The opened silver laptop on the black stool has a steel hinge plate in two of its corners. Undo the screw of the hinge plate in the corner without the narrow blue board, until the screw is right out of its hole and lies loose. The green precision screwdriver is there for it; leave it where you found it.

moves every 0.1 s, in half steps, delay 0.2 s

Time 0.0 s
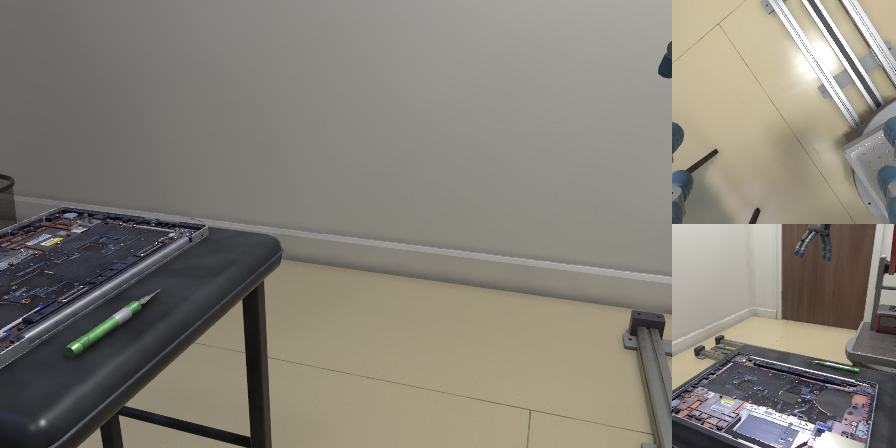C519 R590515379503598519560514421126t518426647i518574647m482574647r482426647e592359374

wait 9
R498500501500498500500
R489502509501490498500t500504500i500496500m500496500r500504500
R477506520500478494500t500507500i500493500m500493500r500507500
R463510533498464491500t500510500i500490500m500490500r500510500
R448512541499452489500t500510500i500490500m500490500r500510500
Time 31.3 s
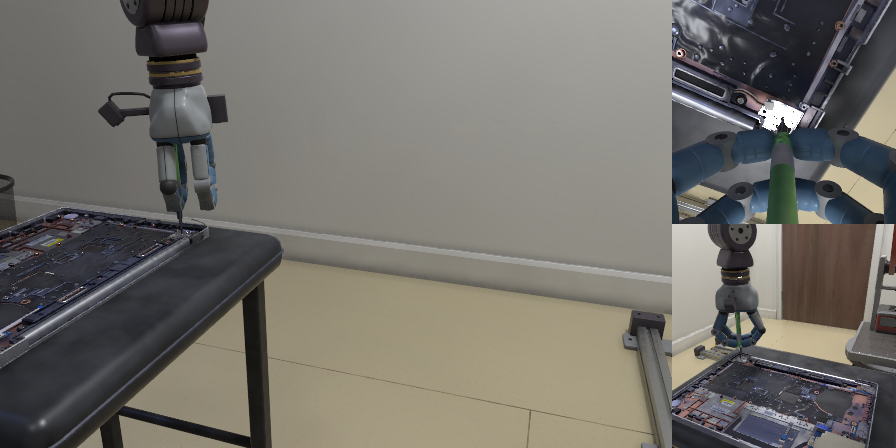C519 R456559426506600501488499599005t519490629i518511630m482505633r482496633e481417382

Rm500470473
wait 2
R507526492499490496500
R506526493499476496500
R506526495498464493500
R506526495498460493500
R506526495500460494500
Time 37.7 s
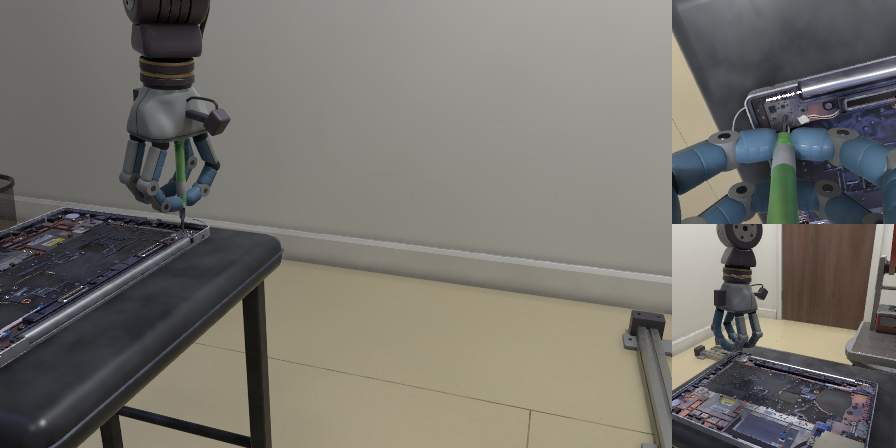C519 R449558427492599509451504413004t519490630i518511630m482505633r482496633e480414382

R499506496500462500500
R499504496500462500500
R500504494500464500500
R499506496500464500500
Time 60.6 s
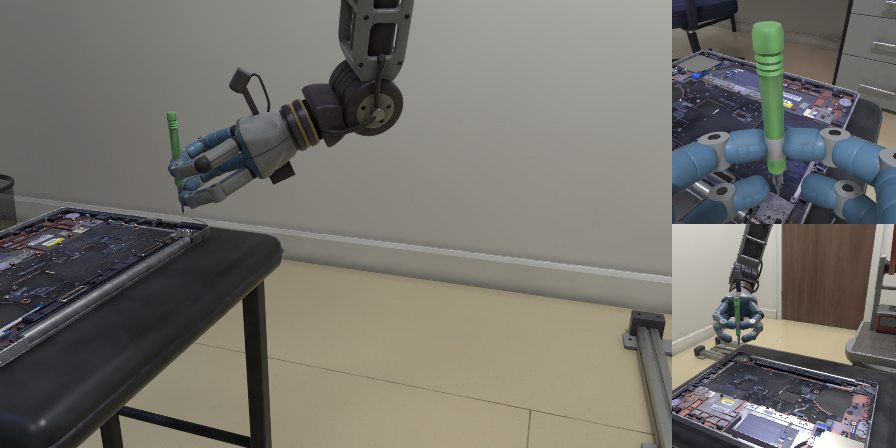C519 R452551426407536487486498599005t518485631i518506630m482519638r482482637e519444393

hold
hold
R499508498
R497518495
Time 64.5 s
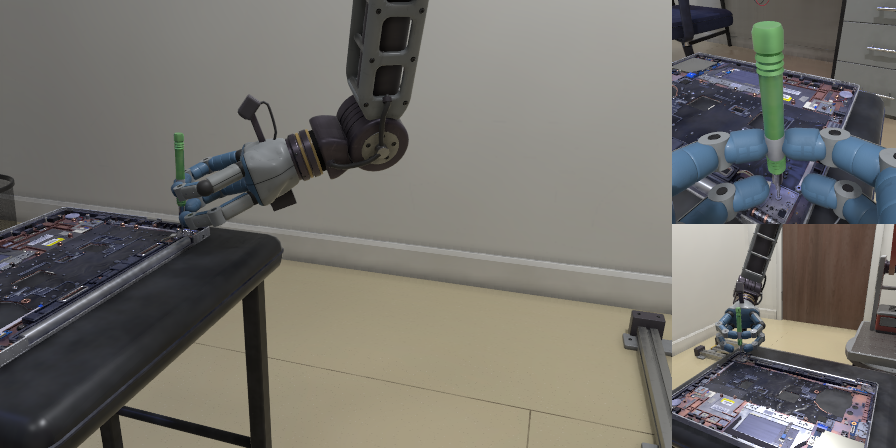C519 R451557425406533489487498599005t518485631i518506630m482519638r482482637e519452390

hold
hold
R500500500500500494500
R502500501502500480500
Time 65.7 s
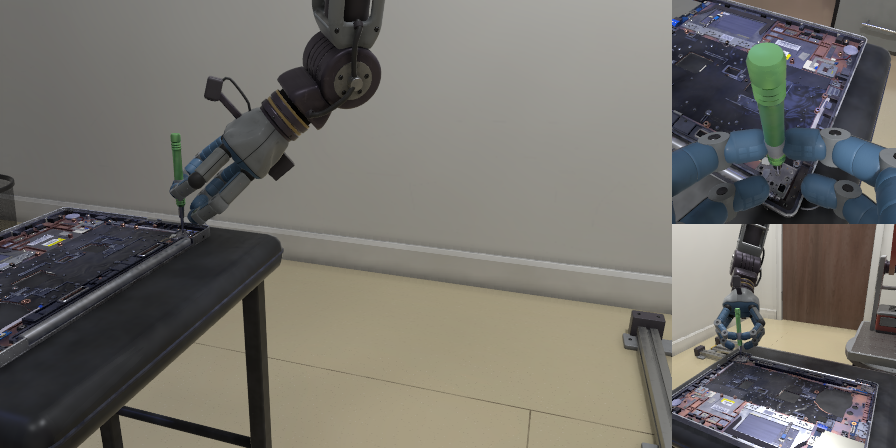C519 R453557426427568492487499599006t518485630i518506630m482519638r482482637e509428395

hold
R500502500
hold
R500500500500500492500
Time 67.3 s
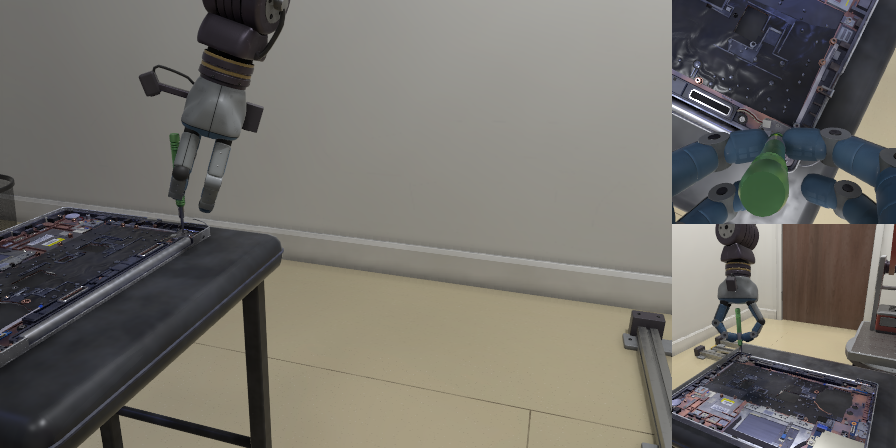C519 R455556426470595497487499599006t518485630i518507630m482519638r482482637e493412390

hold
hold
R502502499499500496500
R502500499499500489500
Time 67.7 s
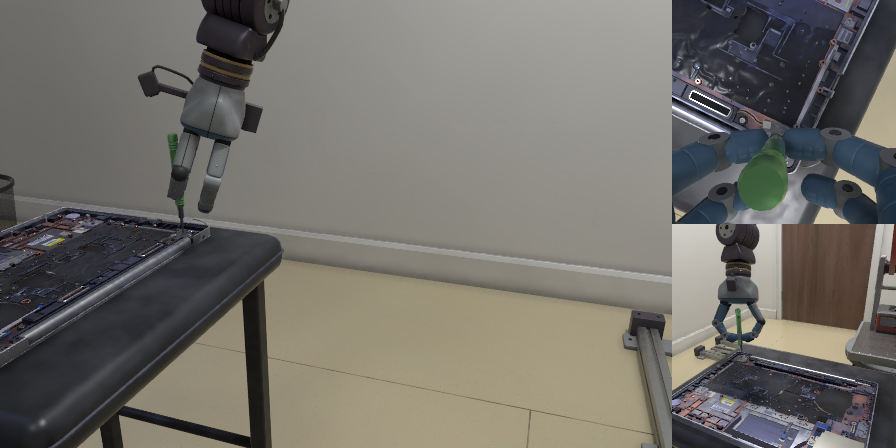C519 R455556426469595497487499599006t518485630i518507630m482519638r482482637e493412390

R501500498501500484500
R501500498503500484500
R501500498503500484500
R501502498501500484500
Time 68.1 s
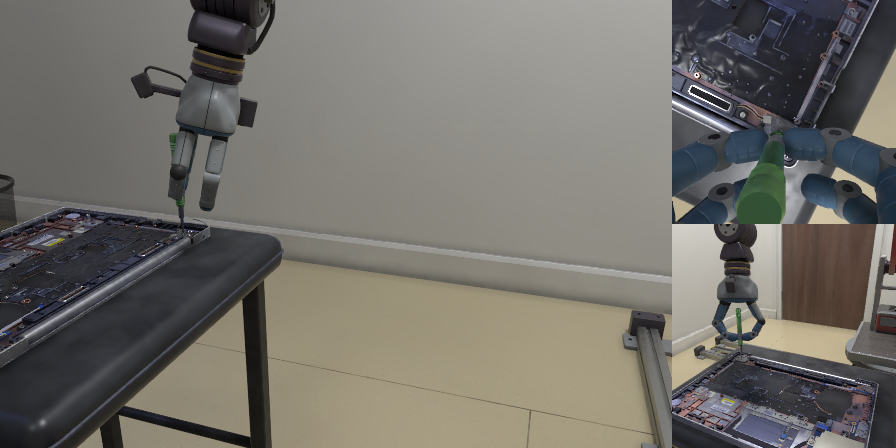C519 R456556426478598498487499599006t518485630i518507630m482519638r482482637e490411388

R501500498501500482500
R502500499501500482500
R501500498501500482500
R503502497502500480500
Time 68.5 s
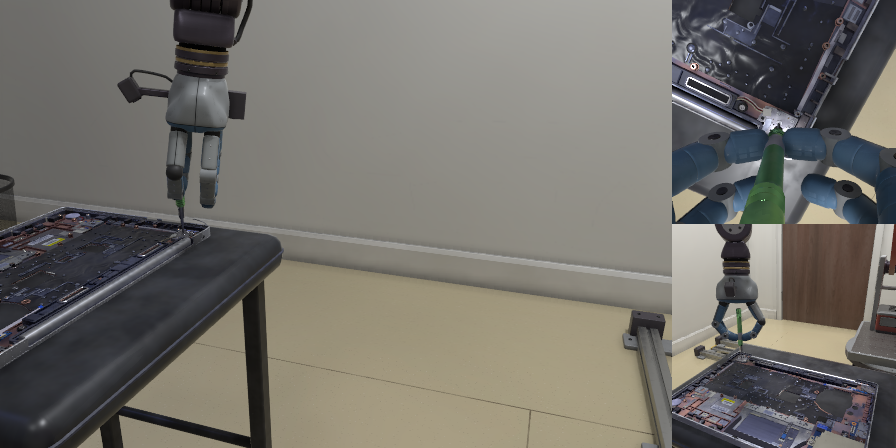C519 R456555426490600499487499599006t518485630i518507630m482519638r482482637e486411386

R501500498503500482500
hold
hold
R503504497
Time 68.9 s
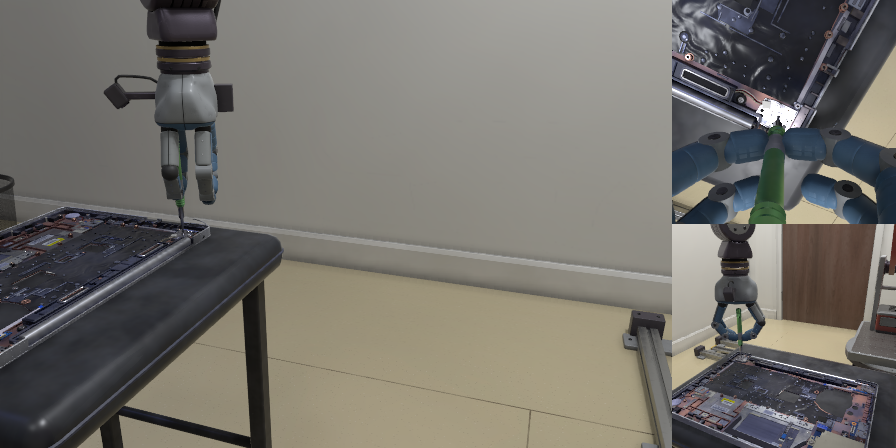C519 R456555426500600501487499599006t518485630i518507630m482519638r482482637e482412384

hold
Rm500503502r500497502
hold
Rm500503502r500497502
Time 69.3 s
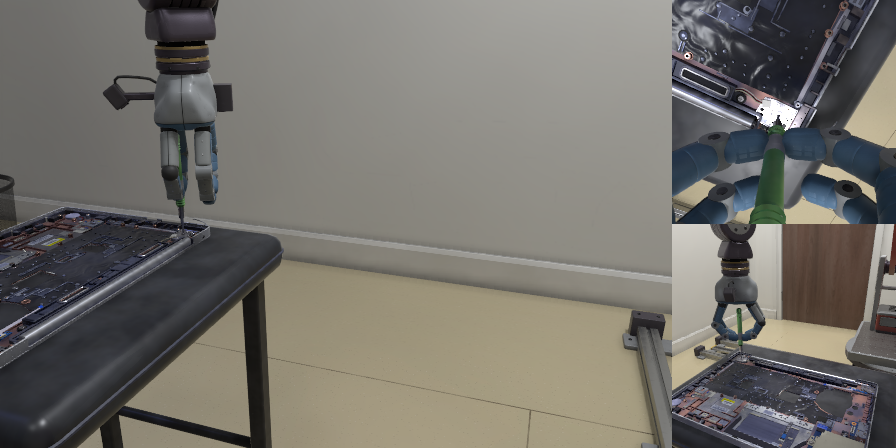C519 R456555426501600501487499599006t518485630i518507630m482521639r482480639e482412384

Rm500502502r500498502
Rm500502502r500498502
Rm500502502r500498502
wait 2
R502504501498486499500
R499504502498468499500
R496504505499448498500
R494502507499434498500
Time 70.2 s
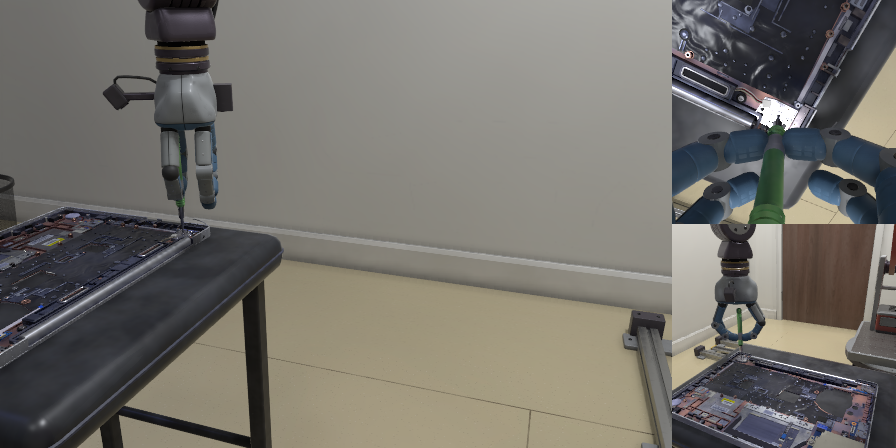C519 R456555427500600501480499598006t518485630i518507630m482524642r482477641e482412384

R494502507499428498500
R494502505500426500500
R493502502500426500500
R491504502499426498500
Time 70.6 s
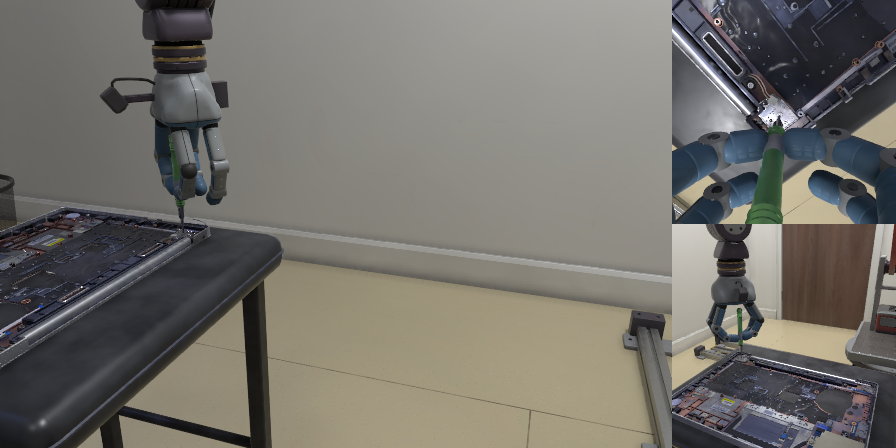C519 R455555428501600501437500578006t518485630i518507630m482524642r482477641e482413384

R489504501499426498500
R492504500498430499500
R494504500498442499500
R496504499500458500500
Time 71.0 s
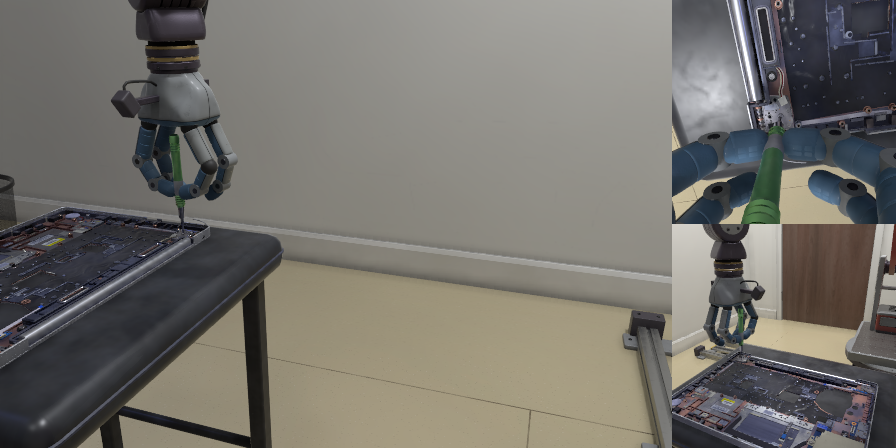C519 R453555429501600501406501534006t518485630i518507630m482524642r482477641e481415383

R499502498500476500500
hold
hold
Rm500495502r500505502
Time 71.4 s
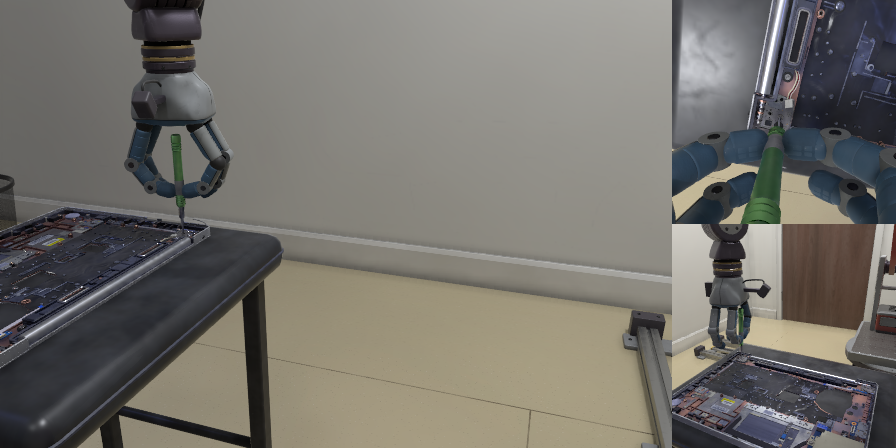C519 R452555429501600501400501509006t518485630i518507630m482524642r482477641e481415383

Rm500492499r500508499
Rm500490497r500508498
Rm500489496r500509497
Rm500491497r500508498
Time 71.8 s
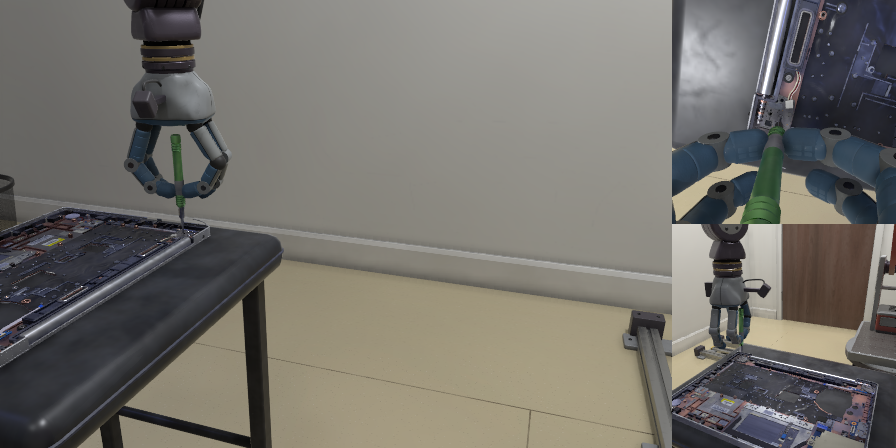C519 R452555429501600501400501508006t518485630i518507630m482519642r482482642e481415383

Rm500492498r500507498
Rm500493498r500507498
Rm500493498r500507498
hold
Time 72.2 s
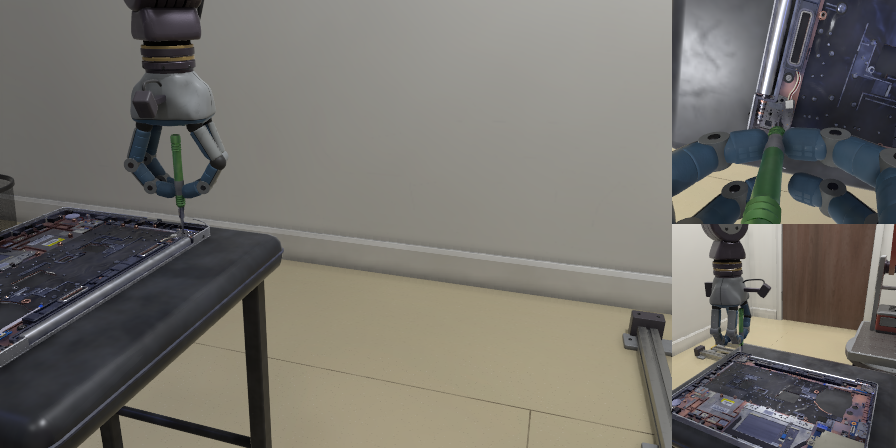C519 R452555429501600501400501508006t518485630i518507630m482508639r482491639e481415383

hold
Rt500506497i500492496m500486486r500515486
Rt500511494i500485490m500478479r500523479
R502504499t500515491i500479485m500473474r500527474
Rm500474477r500526477
Rm500475479r500525479
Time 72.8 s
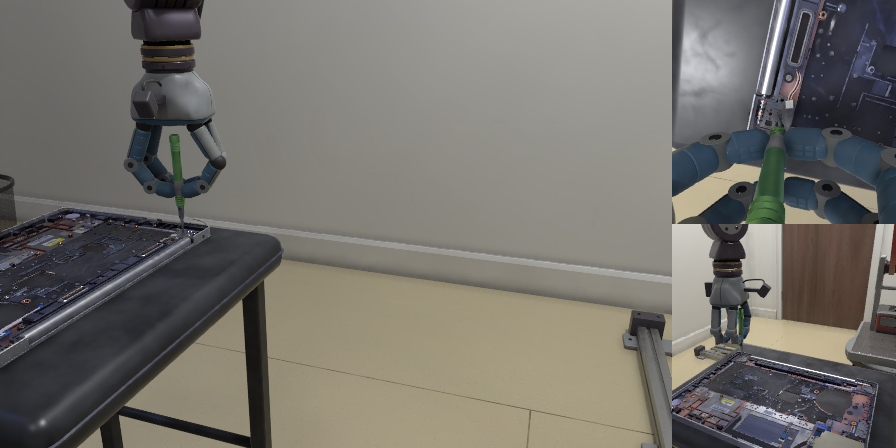C519 R452555429501600501400501508005t518486630i518507631m482505634r482495634e481415383

hold
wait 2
R499502498501482498500
R497502497501460498500
R494504498498436499500
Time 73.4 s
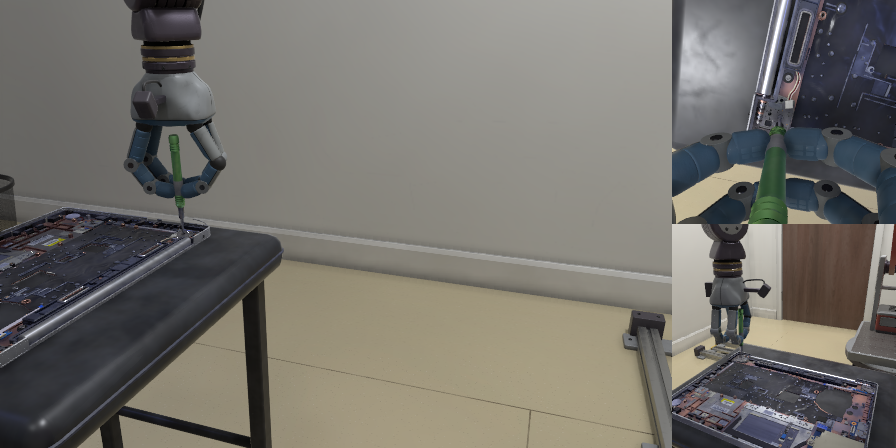C519 R452555429501600501400501504005t518486630i518507631m482504633r482495633e481415383

R493504496498418499500
R493504494500410500500
R492504491501410498500
R495504490501410498500
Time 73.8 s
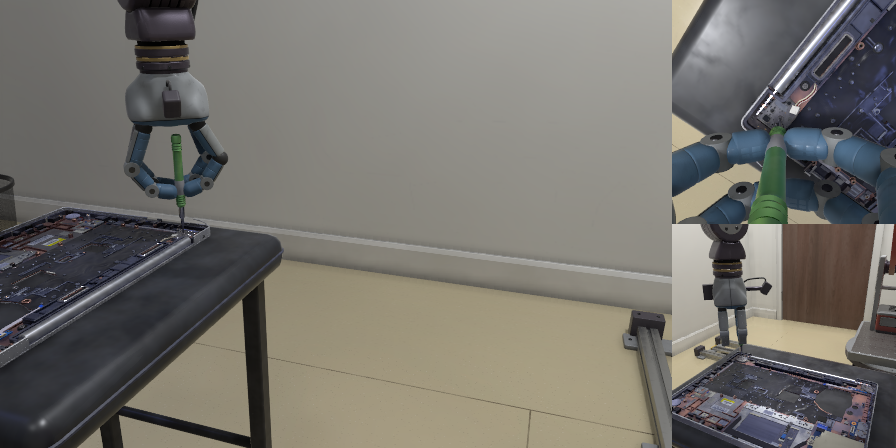C519 R450555428501600501413501450005t518486630i518508631m482504633r482495633e480415382

R497504489500408500500
R497502489500408500500
R497504489499408498500
R501504490499408498500
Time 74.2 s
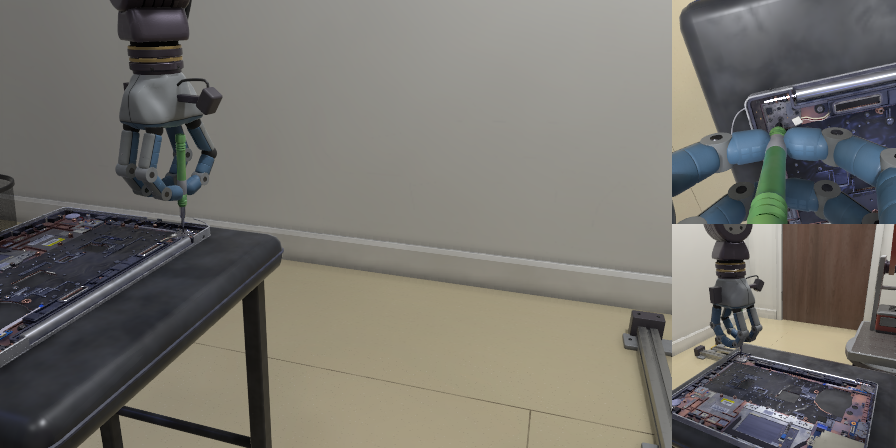C519 R449555426501600501463501407005t518486630i518508631m482504633r482495633e479414381

R503504488500412500500
R505504491500428500500
R504504493500448500500
R501502496500472500500
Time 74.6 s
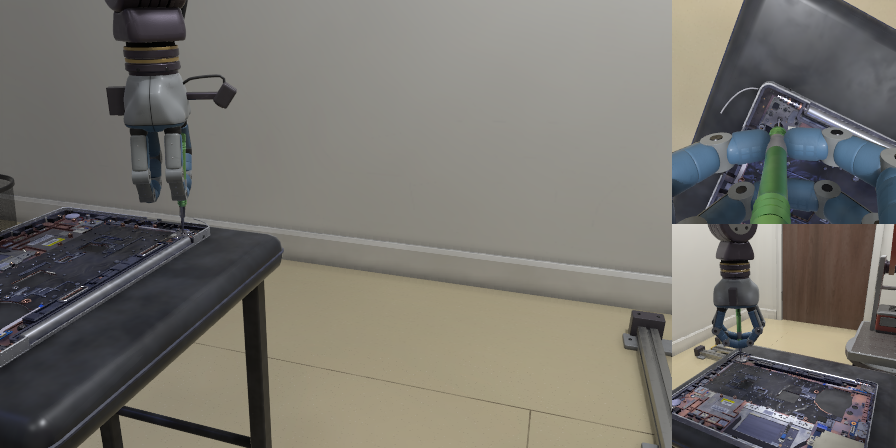C519 R449555423501600501524501403005t518486630i518508631m482504633r482495633e478413381

hold
hold
hold
R502498501
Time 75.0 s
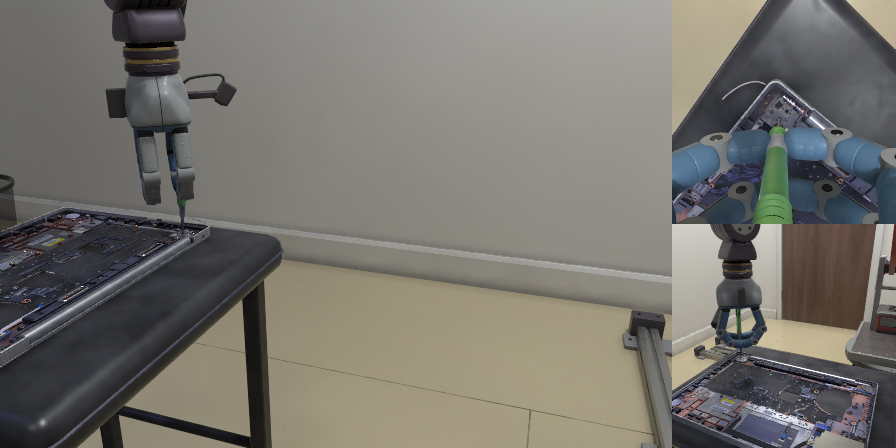C519 R449555423502600501536501407005t518486630i518508631m482504633r482495633e478413380

R501494502498502501500
R499494504499522502500t500514492i500478484
R496494505500546500500
R496496507500574500500
R499500512499596502500
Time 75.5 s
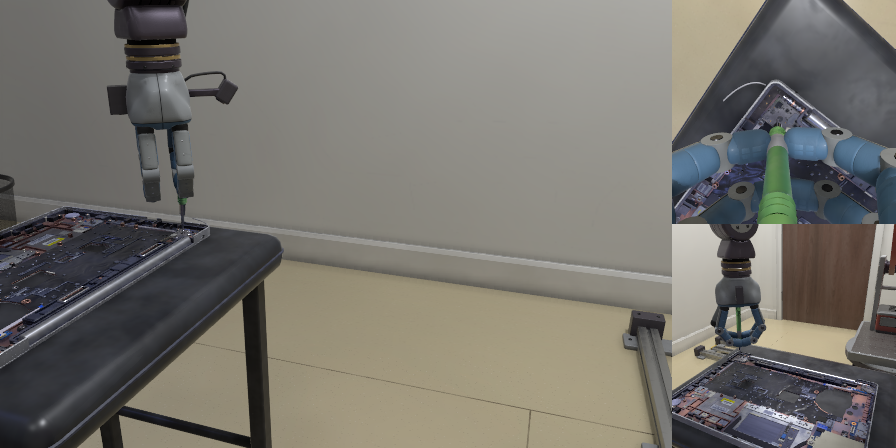C519 R449554423501600501525501403005t518486630i518508631m482504633r482495633e478412381

R499500516499606502500
R502500515500608500500
R504500514500608500500
R507500512502608501500
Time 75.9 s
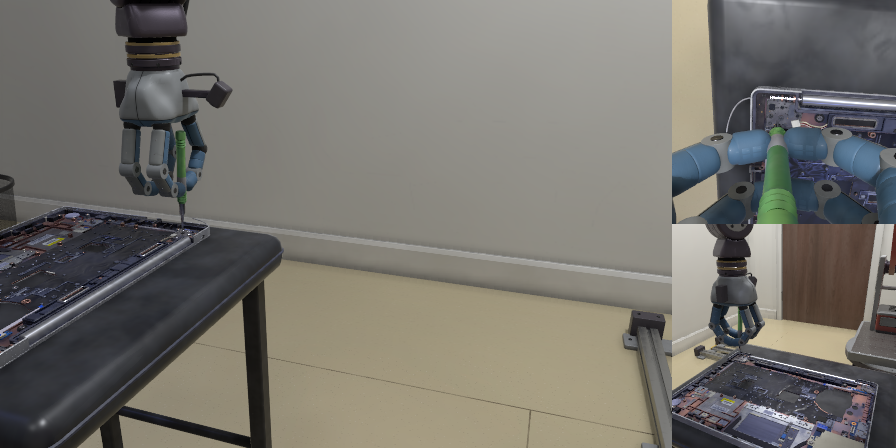C519 R449554426501600500455501411005t518486630i518507631m482504633r482495633e479414381

R510500509502610501500
R510500507500610500500
R513500506499608502500
R515500504499608502500
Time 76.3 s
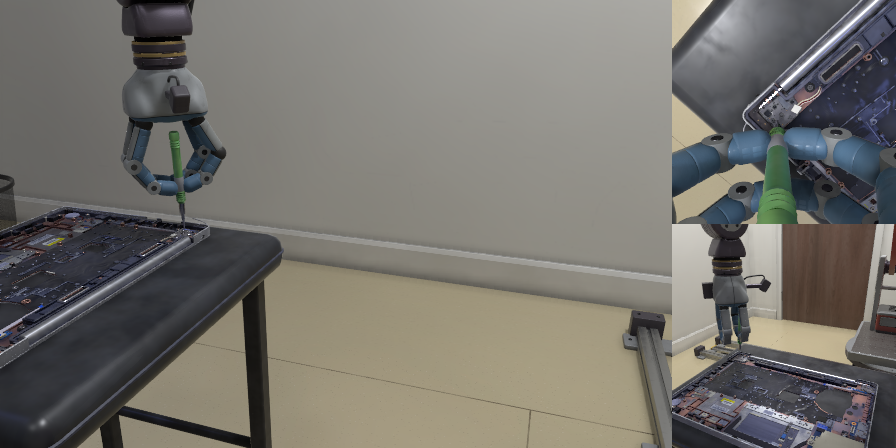C519 R450554429501600501404502472005t518486630i518507631m482504633r482495633e480414382

R514498502500608500500
R513500498500608500500
R512500493502608501500
R513500491502608501500
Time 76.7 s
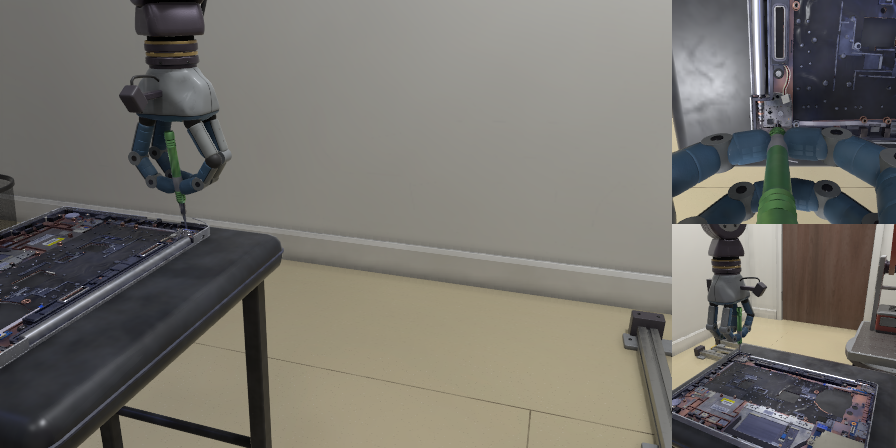C519 R453554429501600500413501550005t518486630i518507631m482504633r482495633e482413383

R509498490500608500500i499478483
R507500490499608502500
R506500487500608500500
R502500486500610500500
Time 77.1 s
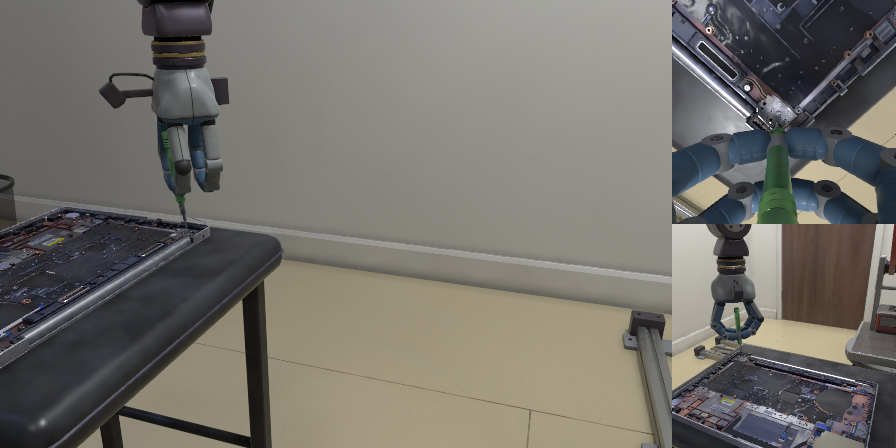C519 R456554427501600501477500597005t518486630i518507631m482504633r482495633e482411384

R498500485502610501500
R498500485502608501500
R493500488500608500500
R493500490499608502500
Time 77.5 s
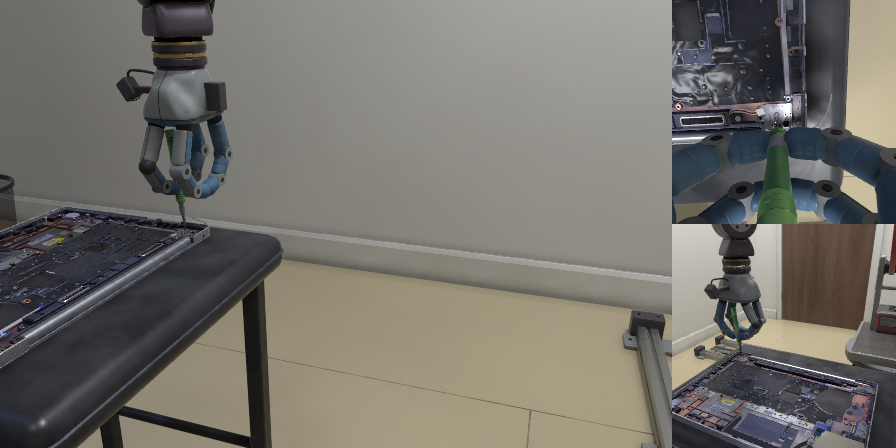C519 R456554424501600501555498584005t518486630i518507631m482504633r482495633e481410383

R490500491501608502500
R488500492502608501500
R485500496500608500500
R486500498500606500500
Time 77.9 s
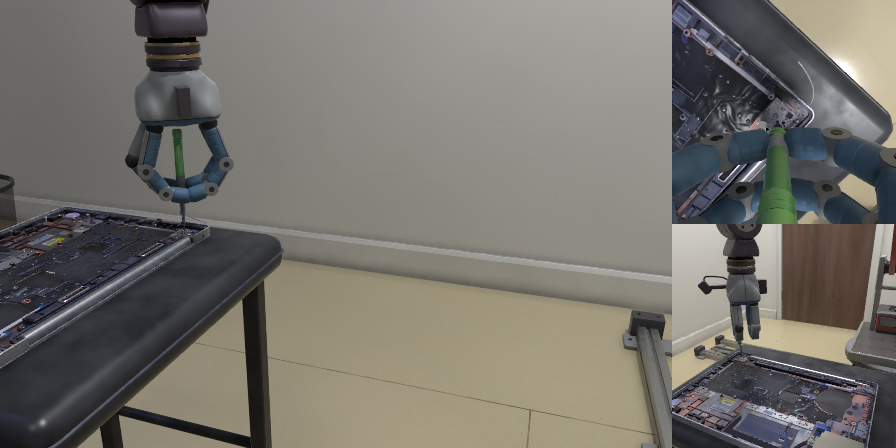C519 R454554422501600501598499518005t518486630i518507631m482504633r482495633e479409382

R487500500500586500500
R491500502500562500500
R496500501500534500500i499478482
hold
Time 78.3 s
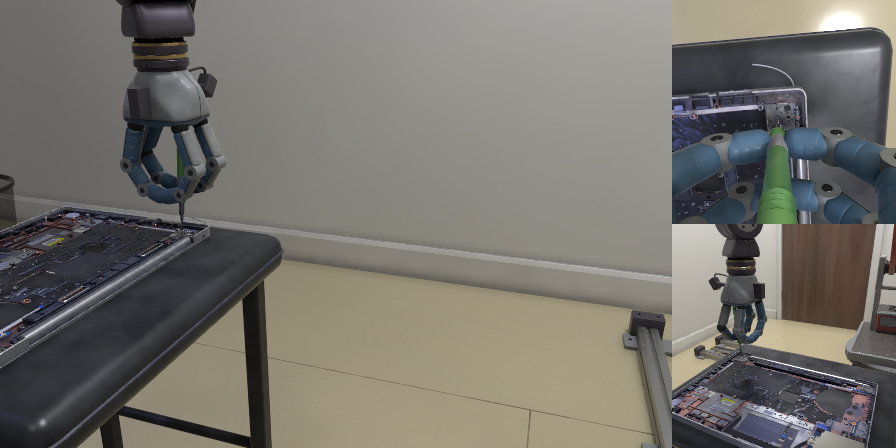C519 R451554422501600501587499450005t518486630i518507631m482504633r482495633e478410381

hold
hold
R498502499506500495500
R497502497509500490500
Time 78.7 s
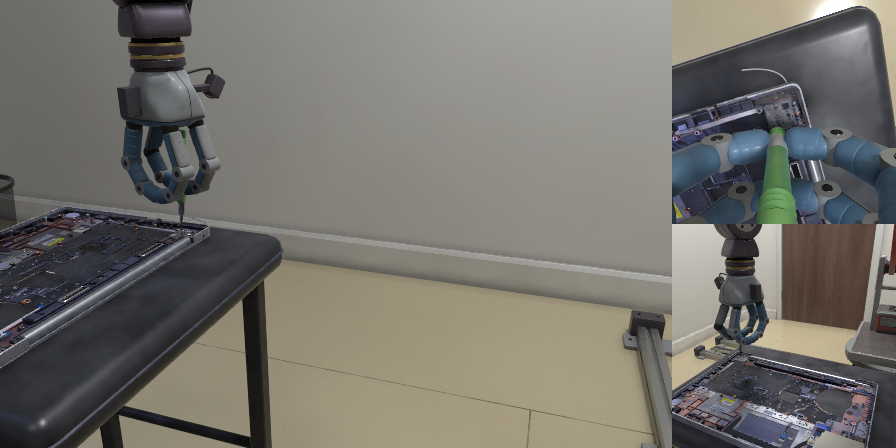C519 R451554422501600501582499442005t518486630i518507631m482504633r482495633e478411381

R497502497507500492500
hold
R500506500
R502510501500496500500
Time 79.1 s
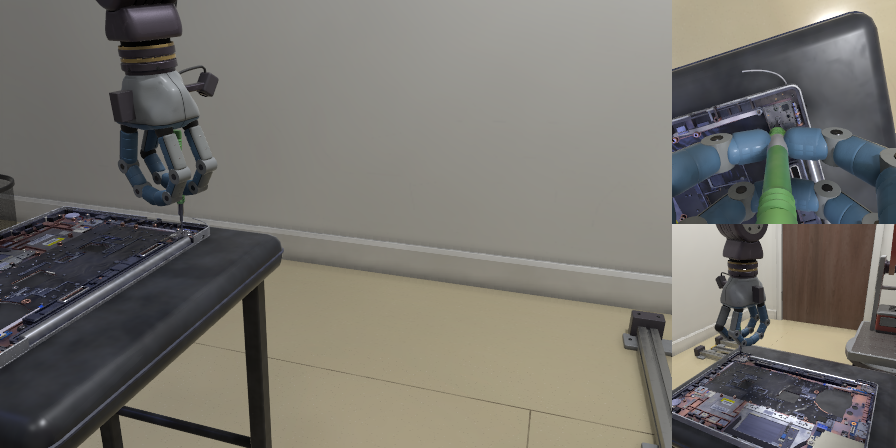C519 R451554421506600505581498442005t518486630i518507631m482504633r482495633e476411379

R504508499500480500500
R507504498501460498500
R509504496501436498500
R513504498500416500500
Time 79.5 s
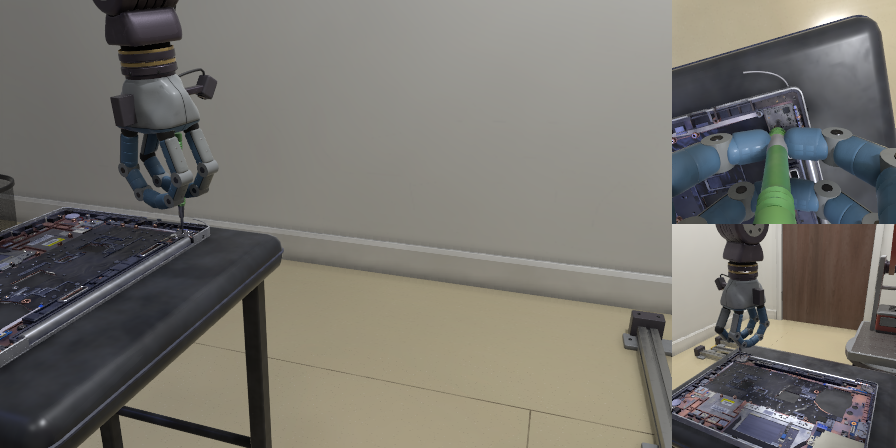C519 R451555422506600506587498451005t518486630i518507631m482504633r482495633e476411379

R517504499500406500500t501513493i499478483
R516504503500404500500i499478483
R515504506500406500500i499478482
R514504508500408500500i499478482
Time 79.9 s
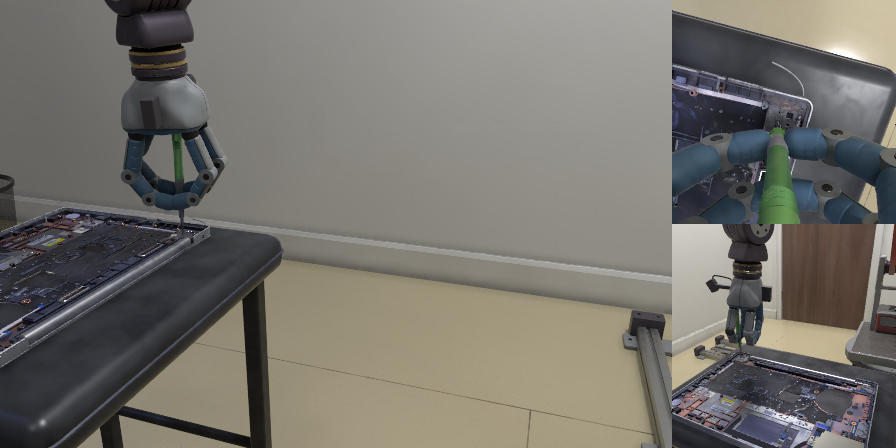C519 R453555421502600509599497510005t519486630i518507631m482504633r482495633e478409381

R512504510500410500500i499478482
R510504509501410498500
R509504513501408498500
R506504514500408500500
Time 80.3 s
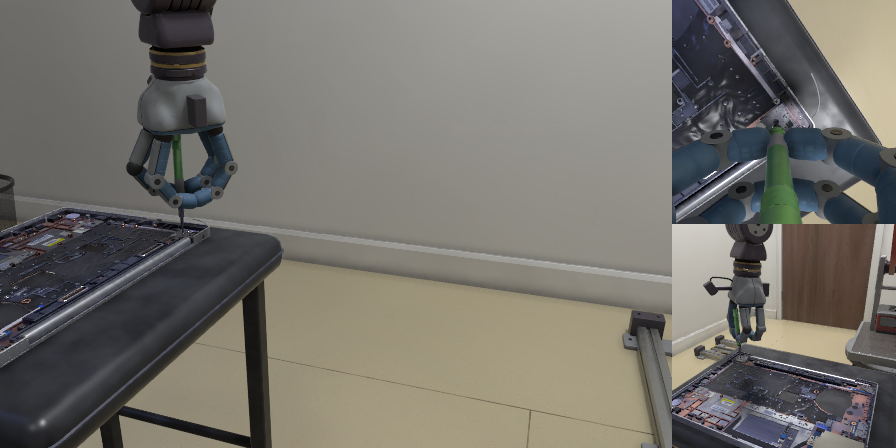C519 R456555423496600508571497571005t519486630i518507631m482504633r482495633e481408383

R504504514500408500500
R500504515500406500500
R498502514501406498500
R494502513502406499500
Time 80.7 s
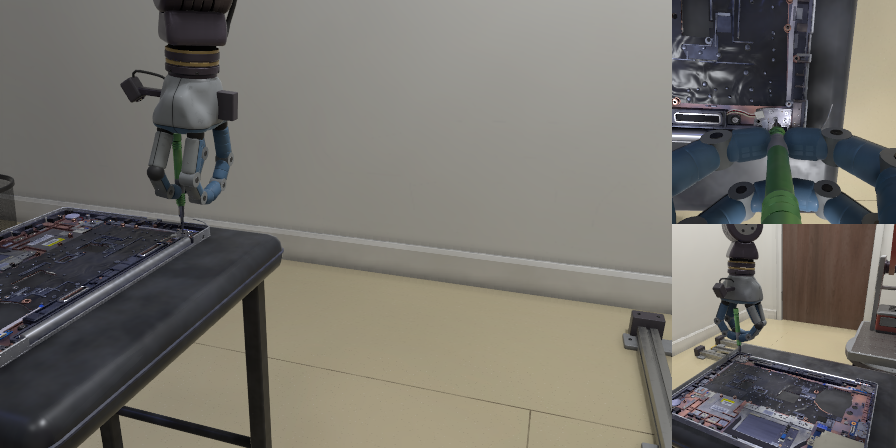C519 R457555426492600504510497599005t519486630i518507631m482504633r482495633e485410385

R492504512502404501500
R490504512500404500500
R487504509501404498500
R486504506501404498500
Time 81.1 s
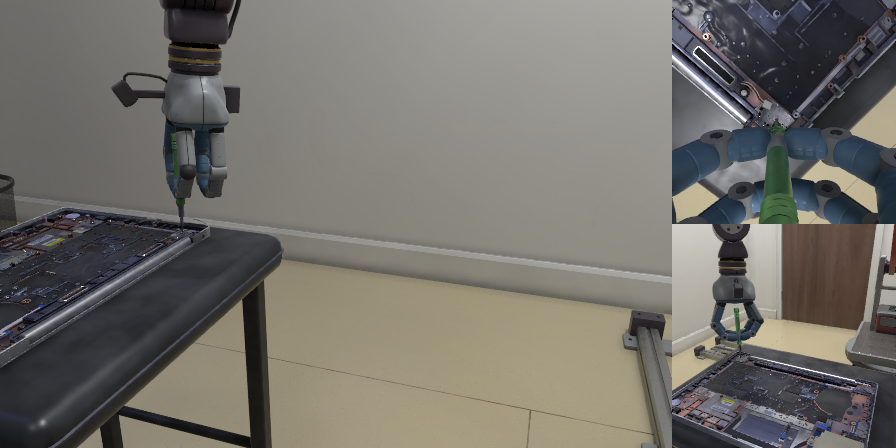C519 R455555429491600498443496582005t519486631i518507631m482504633r482495633e486414386

R487504502500406500500
R485502500502406501500
R484502497502404501500
R485504494502404499500
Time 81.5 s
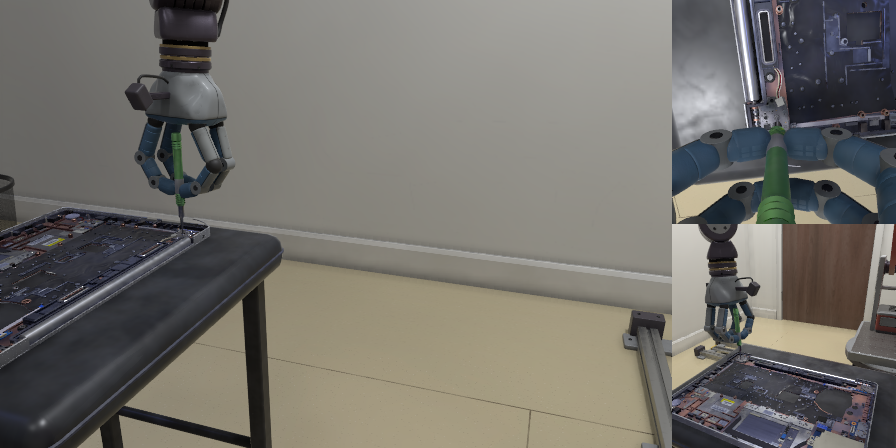C519 R452555430495600493403497526005t519486631i518507630m482504633r482495633e485418385

R488504492502404499500
R488504492500404500500
R491504489500406500500
R491504487502406501500
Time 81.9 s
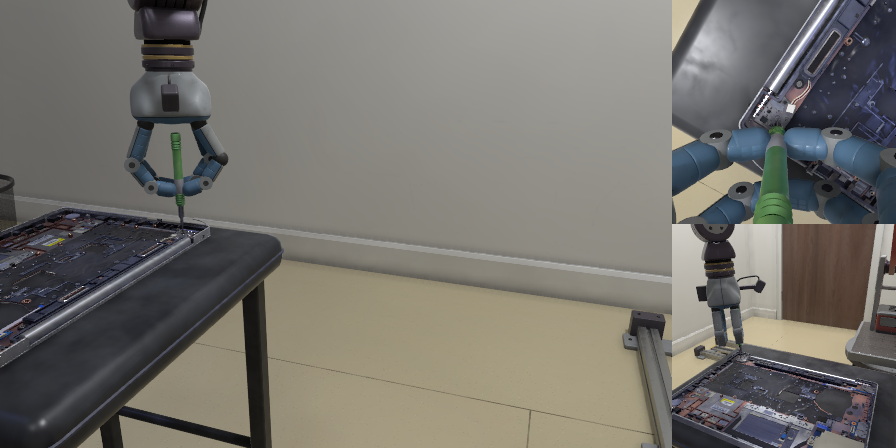C519 R450555429501600492410497456005t519486631i518507630m482504633r482495633e482421383

R494504486502404499500
R496504484502404499500
R498504485500406500500
R503504484500406500500
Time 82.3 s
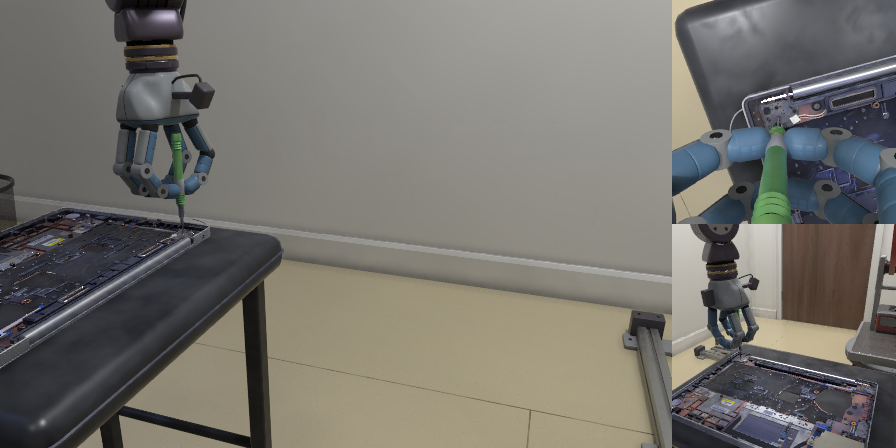C519 R448555426506600495460498408005t519486631i518507630m482504633r482495633e478419380

R504504487502418501500
R503504490500438500500
R504504495500464500500
R501504496500486500500
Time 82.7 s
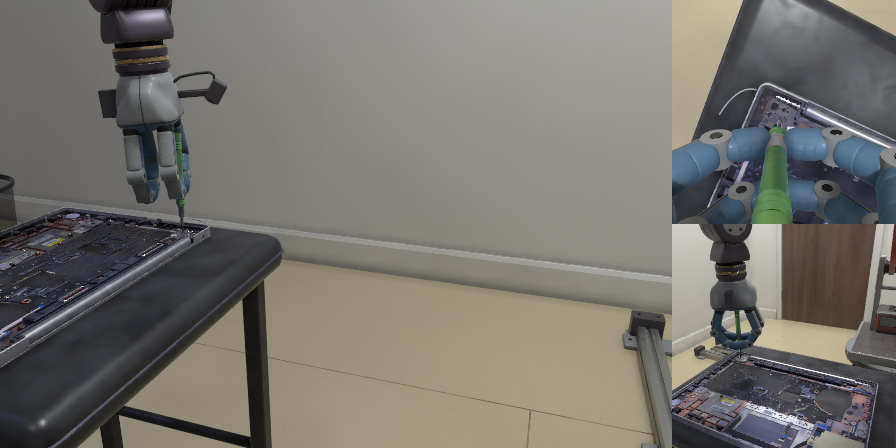C519 R448555424508600500522498403005t519486631i518507630m482504633r482495633e476416379

R501504498500496500500
hold
hold
R500500500
